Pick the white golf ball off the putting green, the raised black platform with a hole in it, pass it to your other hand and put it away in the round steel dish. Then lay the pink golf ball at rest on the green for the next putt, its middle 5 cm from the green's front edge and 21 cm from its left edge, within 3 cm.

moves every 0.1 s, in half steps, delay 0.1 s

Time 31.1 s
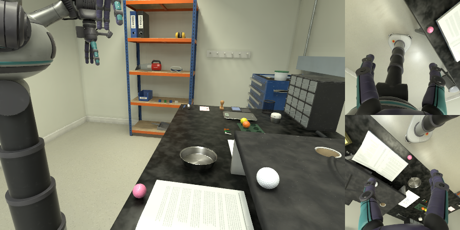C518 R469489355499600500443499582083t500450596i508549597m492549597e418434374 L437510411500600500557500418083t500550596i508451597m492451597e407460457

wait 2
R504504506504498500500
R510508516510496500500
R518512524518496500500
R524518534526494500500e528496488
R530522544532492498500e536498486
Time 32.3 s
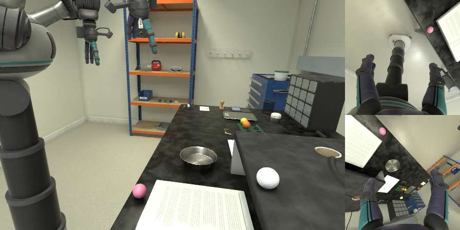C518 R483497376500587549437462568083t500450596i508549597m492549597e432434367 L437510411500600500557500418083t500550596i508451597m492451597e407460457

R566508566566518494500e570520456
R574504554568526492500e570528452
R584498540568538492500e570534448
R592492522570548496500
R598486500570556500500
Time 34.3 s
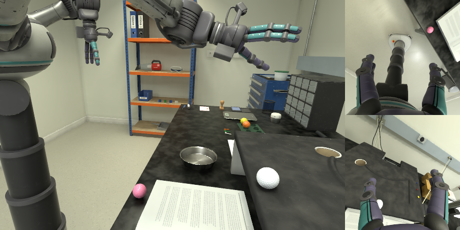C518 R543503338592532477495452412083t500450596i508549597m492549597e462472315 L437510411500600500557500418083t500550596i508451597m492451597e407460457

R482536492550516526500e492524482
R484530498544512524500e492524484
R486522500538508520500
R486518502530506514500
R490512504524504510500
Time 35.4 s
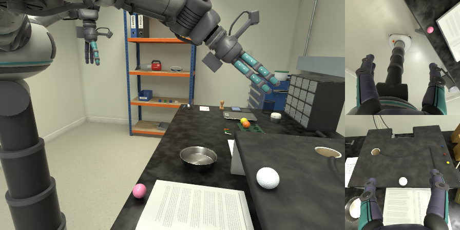C518 R537513337576564491489500401083t500450596i508549597m492549597e459481308 L437510411500600500557500418083t500550596i508451597m492451597e407460457

R500516500e500518500 L498516500e500516500
R500530500e500534500 L498530500e500532500
R500542500e500542500 L500540500e500542500
R500550500e500544500 L500550500e502544500
R498550500e500544500 L500550500e502544500
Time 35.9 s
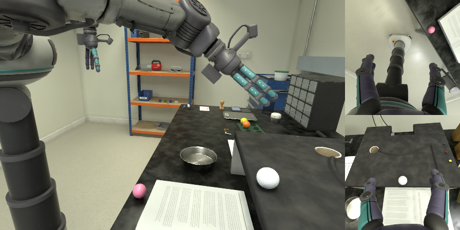C518 R537519337576564491489500401083t500450596i508549597m492549597e459487309 L437516411500600500557500418083t500550596i508451597m492451597e407466457

R498544500e500542500 L500544500e500542500
R500540500e500542500 L500540500e500542500
R500538500e500542500 L498540500e500542500
R500540500e500542500 L498540500e500542500
R500542500e500542500 L500542500e500542500
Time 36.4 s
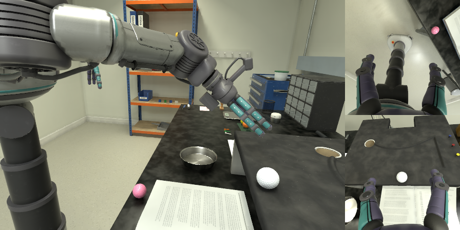C518 R537532337576564491489500401083t500450596i508549597m492549597e459498309 L437528411500600500557500418083t500550596i508451597m492451597e407477457

R500540500e500540500 L500540500e500542500
R498540500e500540500 L500540500e500542500
R498540500e500542500 L500540500e500542500
R500540500e500542500 L498542500e500542500
R500536500e500542500 L498536500e498538500
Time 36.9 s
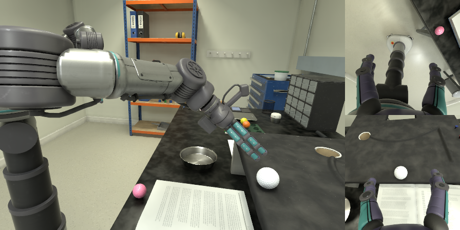C518 R537543337576564491489500401083t500450596i508549597m492549597e459509308 L437540411500600500557500418083t500550596i508451597m492451597e407489457

R500524500e500536500 L500524500e496532500
R498510500 L500510500
hold
R500500500
hold
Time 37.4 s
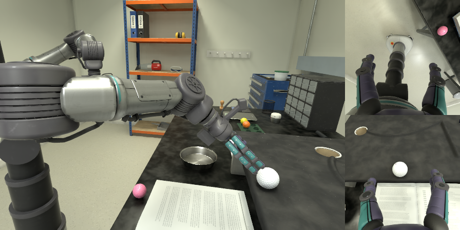C518 R537548337576564491489500401083t500450596i508549597m492549597e459516308 L437545411500600500557500418083t500550596i508451597m492451597e407495457

hold
R506512502t500501500i500499500m500499500
R512524502t500505500i500495500m500495500
R522536502t500508500i500492500m500492500
R528544502t500510500i500490500m500490500
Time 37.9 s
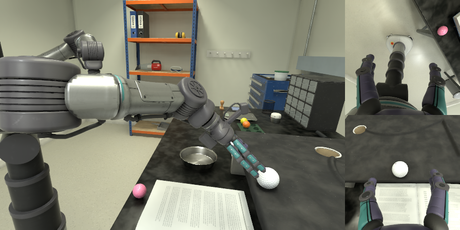C518 R539551337576564491489500401083t500452596i508547597m492547597e460515310 L437545411500600500557500418083t500550596i508451597m492451597e407495457

R532542502500500502500t500505501i500499500m500499500
R532534500t500506501i500496501m500496501
R528526500t500498500i500499500m500499500
R520518498t500501499i500497499m500497499
R512510498t500501499i500498499m500498499
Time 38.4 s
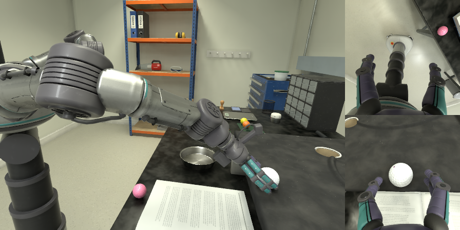C518 R547561337576565491489500401067t500461597i508539598m492539598e467513319 L437545411500600500557500418083t500550596i508451597m492451597e407495457

R504502500t500502500
Rt500508501i500495501m500495501
Rt500501500i500499500m500499500
Rt500502500i500497500m500497500 Lt500498500i500502500m500502500
R498498502t500498499 Lt500495500i500505500m500505500
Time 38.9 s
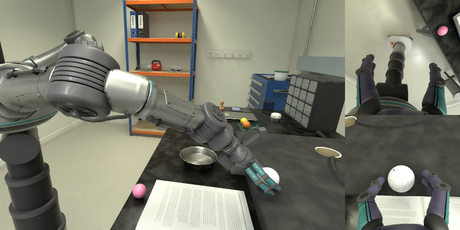C518 R548562337576565491489500401059t500465597i508535597m492535597e468513321 L437545411500600500557500418083t500550596i508451597m492451597e407495457

Rt500503499i500495500m500495500 Lt500492500i500508500m500508500
R500498502t500506499i500492500m500492500 Lt500490500i500510500m500510500
Rt500510500i500490500m500490500 Lt500495501i500502501m500502501
Rt500510500i500488500m500488500 Lt500494501i500504501m500504501
Rt500508500i500490500m500490500 Lt500502500i500501500m500501500
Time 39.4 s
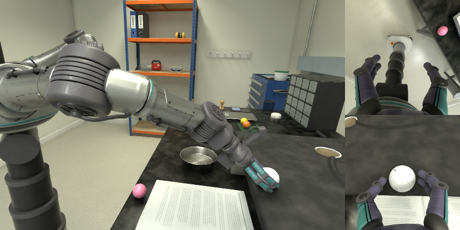C518 R548562338576565491489500401048t500469596i508528597m492528597e468513321 L437545411500600500557500418069t500540596i508460597m492460597e407495457

Rt500506500i500495500m500495500 Lt500499499
Rt500497500i500499500m500499500 Lt500499499i500502499m500502499
Rt500502500i500496499m500496499 Lt500499500i500499500m500499500
Rt500503499 Lt500495500i500503500m500503500
Rt500508499i500493499m500493499 Lt500501500i500500499m500500499
